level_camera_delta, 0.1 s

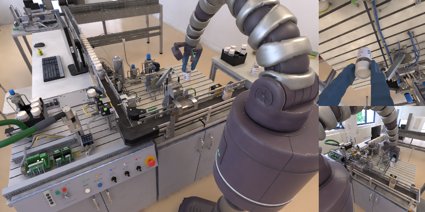R 160 615 1102, -8 95 31, -97 1 -26, 42. Camera 1604, 0 64 76, 100 1 0

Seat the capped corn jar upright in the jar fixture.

R457484468499498500490
